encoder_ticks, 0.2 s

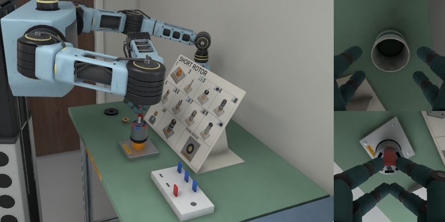R joints 84 25 -88 123 -97 92 -72, 328 -17 162, 3 1 -100, 98 -18 3, 11, tips 19 -13 131, 19 15 131, -19 6 128, -19 -6 128. L joints 79 41 -89 53 -92 80 13, 592 362 79, 0 0 -100, 100 2 0, 66, tips 19 42 131, 19 -41 131, -19 -41 131, -19 41 131. Torso joints 730. Base. Camera 307 -1137 677, 9 90 -42, 100 -8 5
3005,2329,1047,3442,946,3098,1229,11,19,-13,131,19,15,131,-19,6,128,-19,-6,128,2950,2520,1030,2654,996,2955,2198,66,19,42,131,19,-41,131,-19,-41,131,-19,41,131,730,0,0,2048

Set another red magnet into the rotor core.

3002,2331,1043,3444,941,3095,1228,0,19,-1,126,19,-6,121,-19,-3,123,-19,4,123,2950,2520,1030,2654,996,2955,2198,66,19,41,131,19,-41,131,-19,-41,131,-19,41,131,730,0,0,2048
